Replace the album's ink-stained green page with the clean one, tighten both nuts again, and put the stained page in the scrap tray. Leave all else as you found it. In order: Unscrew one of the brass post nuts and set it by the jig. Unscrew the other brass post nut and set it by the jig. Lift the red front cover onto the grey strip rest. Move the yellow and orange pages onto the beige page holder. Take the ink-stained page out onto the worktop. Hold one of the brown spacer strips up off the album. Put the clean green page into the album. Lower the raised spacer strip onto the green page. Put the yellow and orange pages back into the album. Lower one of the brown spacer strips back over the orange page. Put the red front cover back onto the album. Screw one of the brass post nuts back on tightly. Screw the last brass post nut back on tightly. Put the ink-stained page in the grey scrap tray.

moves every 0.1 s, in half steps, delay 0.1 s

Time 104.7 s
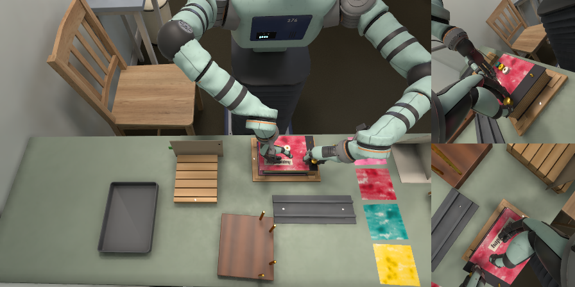C563 R541697334580557481444582513036t512515604i520563605m506564605e469616379 L566701332501600500600499494013t512472604i520446605m505448605e639657378

L499498502499390502500i499506499
L498496504499392502500t501489496m500505498
L497496505499392502500m500503499
Rm500511502 L496496503499392502500t502489497i499506498
L495496502500392500500m499504498
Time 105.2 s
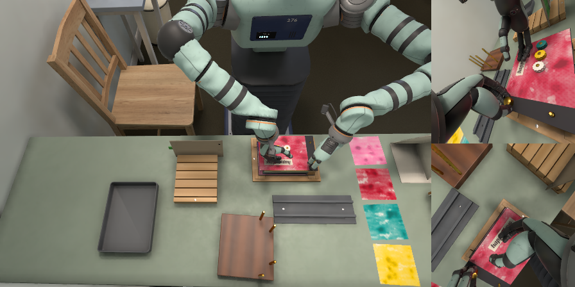C563 R541697334580557481444582513036t512515604i520563605m506564605e469616379 L567701333500600501556499583010t511471604i520448606m506450605e647648383

L496496500498392499500
Rm500510501 L496496500498390499500
L496496500499392497500t503490497i499504498m500503499
L496496498499422497500t502496499i500502500m500501500
Lt501500500i500499500m500499500
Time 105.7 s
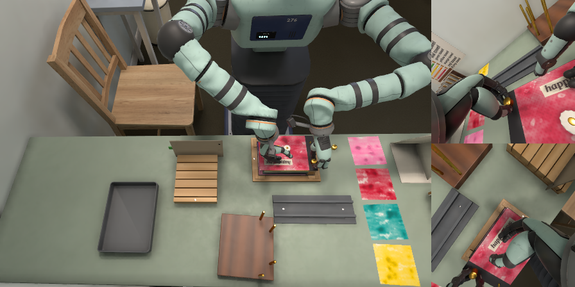C563 R541697334580557481444582513036t512515604i520563605m506564606e469616378 L566702333499600501461499592009t510472604i520449605m505452604e631642374

L498496499499524497500t501501500m500498500
L498496499501574498500t501501500i500497500m500498500e561528522
L500498500500600500500t501502500i500497500m500497500
L500498500500608500500t501503500i500496500m500496500
L500498500499610502500t501505500i500495500m500493500
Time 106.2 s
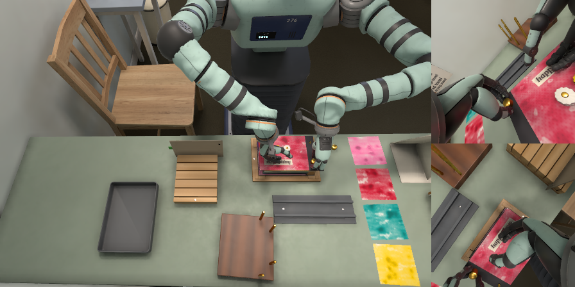C563 R541697334580557481444582513036t512515604i520563605m505564606e469616379 L566701333500600501509499600016t510475604i520446605m505448605e637645377

L502498501499610502500t502504500
Rm500510500 L503496499499610502500
L501496498499610502500
L499498497501608503500
Rm500510501 L496498498501608503500t500499500i500501500
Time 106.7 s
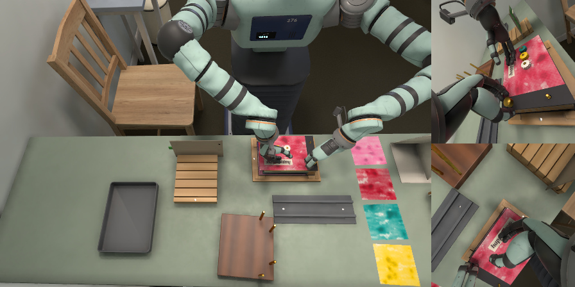C563 R541697334580557481444582513035t512515604i520563605m505563605e469616379 L567701333502600500591499542025t512479604i520441605m505442605e648650383

L496496500501610503500t500495500i500504500m501504500
L497496501502610501500
L497496501502610501500i500505500
L496498503502608501500t500497500i500505500m500504500
L496496503500544500500t500497500i499500500m500504500
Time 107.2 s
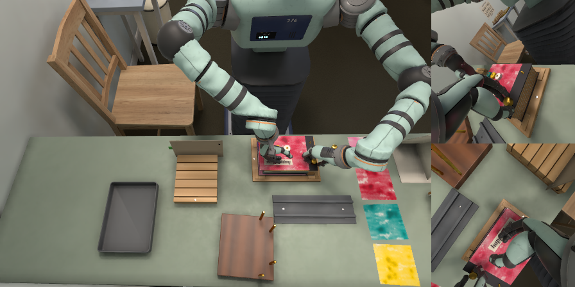C563 R541697334580557481444582513035t512515604i520563605m505563605e469616379 L566701332499600500583501444017t512475604i521445605m506445605e632657375

L499496502501456498500t500497501m500504501e532496512
Rm500511502 L503498504501406498500t500496500m500504500
L503498504501392498500t501500500i500501500m500501500
L501498503502390501500t501496498i500503499m500502498
Rm500511501 L499498502499392502500t502492497i500506499m499504498
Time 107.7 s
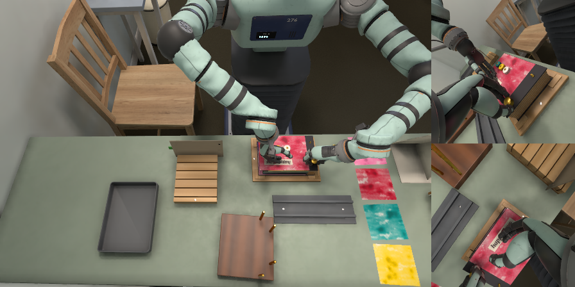C563 R541697334580557481444582513036t512515604i520563605m505564606e469616379 L566701332501600500600499495013t512473605i520445605m506449606e639656378

L498498504499394502500t502488496i499506498m499505497
Rm501511501 L497496505501396503500
L495496504502394501500m500503499
L496496503500392500500
L495496502497392501500
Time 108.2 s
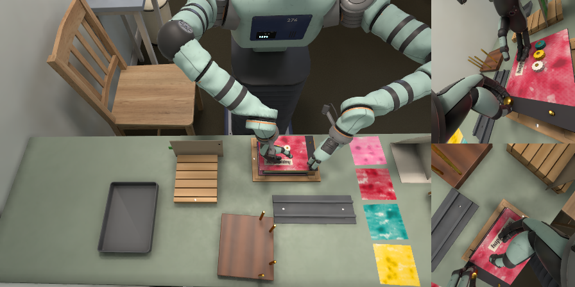C563 R541697334580557481444582513036t512515604i520563605m506564606e469616379 L567701333500600501557499582009t511471604i520447605m505451604e647646383

L495496502498390499500
L496496500500390500500e415472456
Rm500510501 L494496499499390497500t504491497
L496494498499418497500t502495499i500502500m500501500
L496494498499462497500t501500500i500499500m500499500
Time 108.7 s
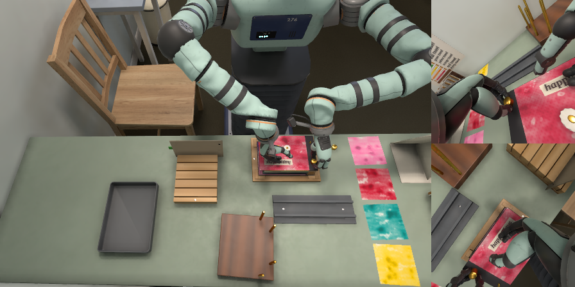C563 R541697335580557481444582513036t512515604i520563605m506564606e469616378 L566702333499600501462499593009t511471604i519448604m505452604e630640374

L496496498499488497500t501500500i500498500
Lt501501500i500497500m500498500
L498496499t501501500i500497500m500497500
Rm500510500 Lt501502500i500496500m500496500
Lt502505499i500496500m500493500
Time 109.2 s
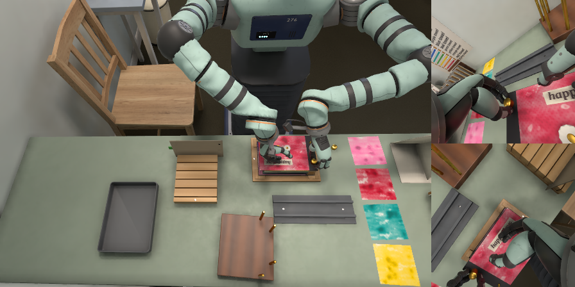C563 R541697334580557481444582513035t512515604i520563605m506563606e469616379 L566701333500600500453500588016t510475604i520444605m505449604e625638372

Lt503506500i500498501m500494501
Rm500511501
L499498502500510500500t501502501
L499498502500550500500
Rm500512501 L502498501500590500500
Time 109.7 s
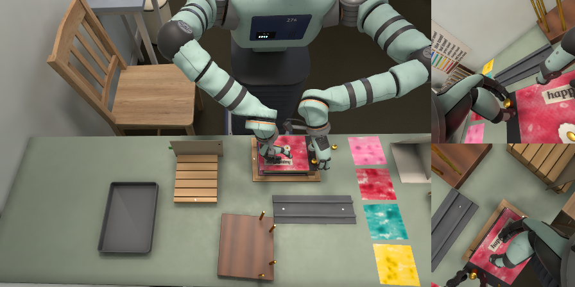C563 R541697334580557481445582513035t512515604i520563605m505563605e469616378 L566701333500600501461499592026t512480604i520442606m505442605e626638372

Rm500512502 L504498502499606502500
L502498501499610502500
Rm500512502 L500498500499610502500
L500498500501610503500
L501496498501610503500
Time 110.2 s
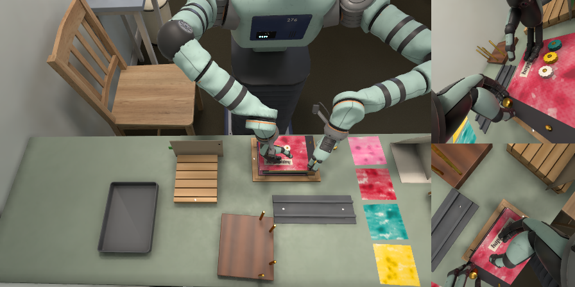C563 R541697334580557481444582513036t512515604i520563605m505564606e469616379 L566701333501600501556499583025t512480605i520442606m505442605e645646381

L502496496499608502500
L499496497498608504500
L498496499501610503500t500495500i500504500m501503500
L497498501501610503500t500493500i500506500m501505500
L496498503501610503500i500506500m500505500
